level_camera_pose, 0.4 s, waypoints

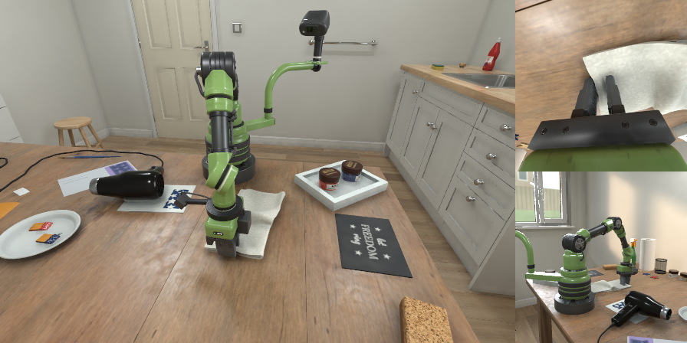R -61 406 407, 1 100 7, 18 -8 98, 19. Camera 424, 0 48 88, 100 0 0
R485602352501600507518492598019

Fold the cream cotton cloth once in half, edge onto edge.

R486601355502600508519492598005
